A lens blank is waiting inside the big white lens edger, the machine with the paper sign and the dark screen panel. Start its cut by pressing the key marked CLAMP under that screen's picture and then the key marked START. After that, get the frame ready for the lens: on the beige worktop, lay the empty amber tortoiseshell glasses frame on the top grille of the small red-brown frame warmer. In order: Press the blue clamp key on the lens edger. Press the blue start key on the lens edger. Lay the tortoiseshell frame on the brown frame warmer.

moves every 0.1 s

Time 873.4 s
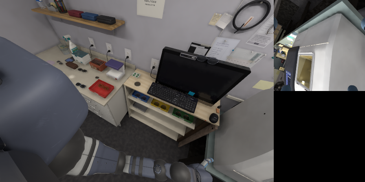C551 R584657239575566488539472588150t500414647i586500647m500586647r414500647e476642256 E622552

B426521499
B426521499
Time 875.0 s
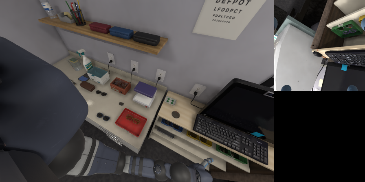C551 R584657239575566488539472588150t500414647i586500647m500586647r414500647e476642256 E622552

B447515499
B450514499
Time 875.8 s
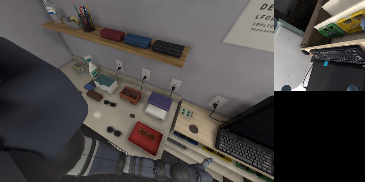C551 R584657239575566488539472588150t500414647i586500647m500586647r414500647e476642256 E622552

B470509500
B473508500
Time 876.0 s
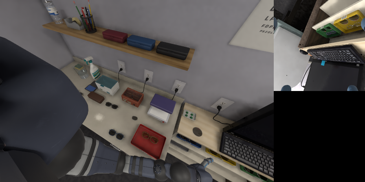C551 R584657239575566488539472588150t500414647i586500647m500586647r414500647e476642256 E622552

B476507499
B479506499
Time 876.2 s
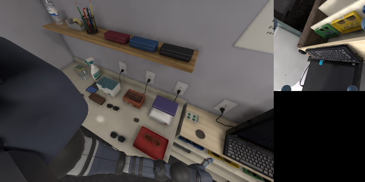C551 R584657239575566488539472588150t500414647i586500647m500586647r414500647e476642256 E622552

B483505500
B486504500
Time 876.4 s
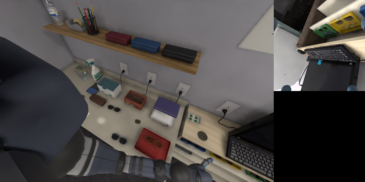C551 R584657239575566488539472588150t500414647i586500647m500586647r414500647e476642256 E622552

B490503500
B493502500
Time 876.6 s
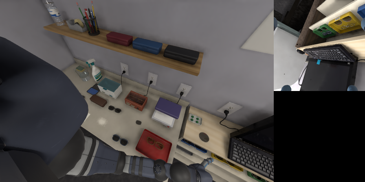C551 R584657239575566488539472588150t500414647i586500647m500586647r414500647e476642256 E622552

hold
hold
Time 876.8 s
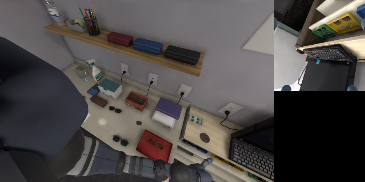C551 R584657239575566488539472588150t500414647i586500647m500586647r414500647e476642256 E622552

hold
hold
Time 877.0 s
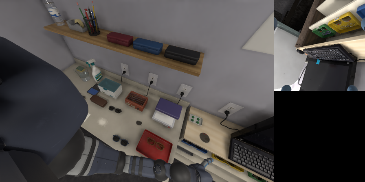C551 R584657239575566488539472588150t500414647i586500647m500586647r414500647e476642256 E622552

hold
R499502504501500501500
R493511517503499505500
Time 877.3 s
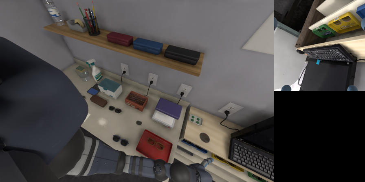C551 R584658239574566488539472588150t500414647i586500647m500586647r414500647e476642256 E622552

R481524539507497513500
R466536560510495521500
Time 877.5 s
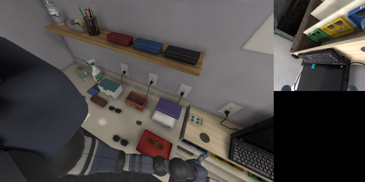C551 R580663247569572493540471587150t500414647i586500647m500586647r414500647e475642257 E622552

R449542572510495527500
R433542573508496532500
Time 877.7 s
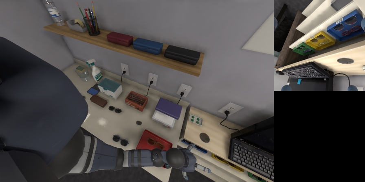C551 R570672262554584501542472586150t500414647i586500647m500586647r414500647e473642260 E622552

R424535565504497533500
R425526551500497530500
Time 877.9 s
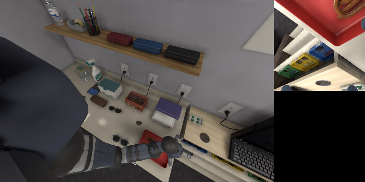C551 R553680276533594505546479586150t500414647i586500647m500586647r414500647e470643262 E622552

R436518534498498525500
R456510519498499518500
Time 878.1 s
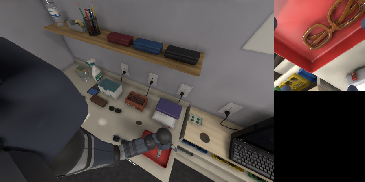C551 R539684284515599503548489587150t500414647i586500647m500586647r414500647e468643263 E622552

R478504508499499509500
R493501502
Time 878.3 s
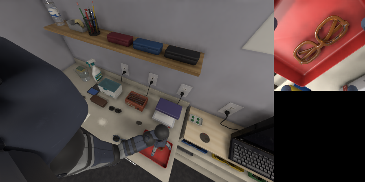C551 R533685286508600502548494588150t500414647i586500647m500586647r414500647e468643263 E622552

hold
R500500500500500501500
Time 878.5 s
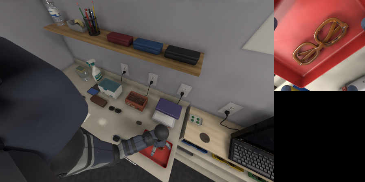C551 R533685286508600503548494588150t500414647i586500647m500586647r414500647e468643263 E622552

Rt500501500
R500504500499500502500t500502500i498500501m500498501r502500501
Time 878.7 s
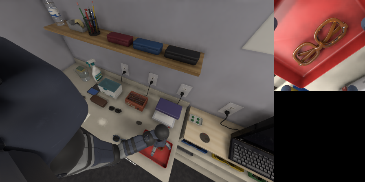C551 R533685286507600502548494588150t500414647i586500647m500586647r414500647e468643263 E622552

R501509500499500504500t500506502i491500503m500491503r509500503
R501514501499500505500t500501500i499500500m500498500r501500500
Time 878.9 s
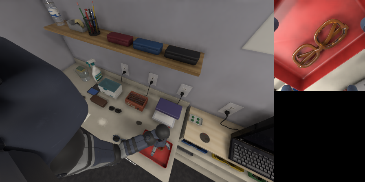C551 R533687286504600502548496588150t500416647i583500648m500584648r416500648e469643264 E622552

R501517501498500505500t500503501i495500502m500495502r505500502
R501518501t500508502i487500503m500487503r513500503
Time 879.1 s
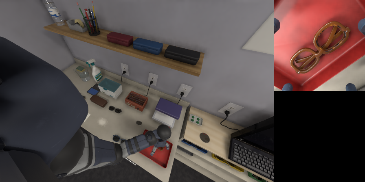C551 R533691286500600500548500588148t500417648i582500648m500581648r418500648e471643264 E622552

R501516501499500501500t500499499i502500499m500503499r498500499
R500514500t500501500i499500500m500499500r501500500
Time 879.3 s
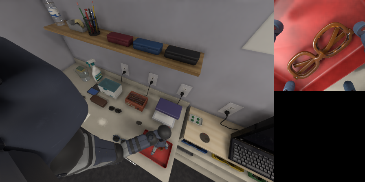C551 R533694286499600499548501588137t500422649i575500650m500575650r425500650e471643265 E622552

R501510500t500494497i509500496m500509496r491500496
R500507500t500497499
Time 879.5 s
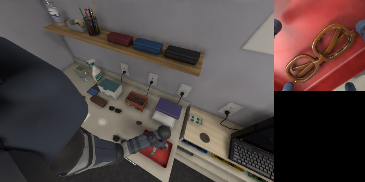C551 R533697286499600499548501588144t500419648i579500649m500579649r421500649e471643265 E622552

Rt500497499m500505498
hold
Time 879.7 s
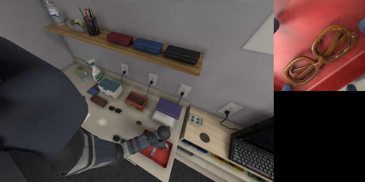C551 R533698286499600499548501588150t500416647i583500647m500583647r417500647e471643264 E622552

Rr499500500
Rt500501500i499500500r501500500
Rt500505500i495500500m500496500r504500500
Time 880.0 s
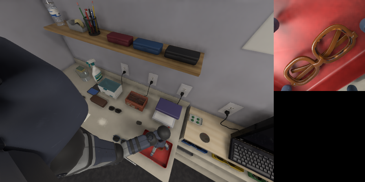C551 R533698286499600499548501588150t500417647i583500646m500584647r417500647e471643264 E622552

R500501500t500508500i492500500m500492500r508500500
Rt500510500i490500500m500490500r510500500
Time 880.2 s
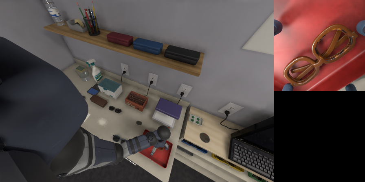C551 R533698286500600499548501588139t500423647i577500646m500578647r423500647e471643264 E622552

Rt500509500i495500500m500490500r510500500
Rt500507500i494500500m500496500r505500500
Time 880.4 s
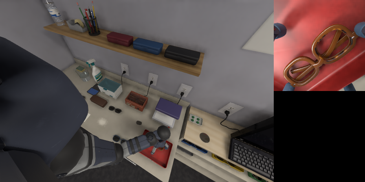C551 R533698286500600499548501588127t500429647i575500646m500572647r426500646e471643264 E622552

Ri499500500m500496499r499500500
Rt500498500m500497500
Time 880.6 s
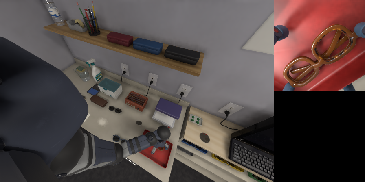C551 R533698286499600499548501588123t500431647i575500646m500570647r425500646e471643264 E622552

Rt500499500
Rt500497500i495500501m500497500r505500501
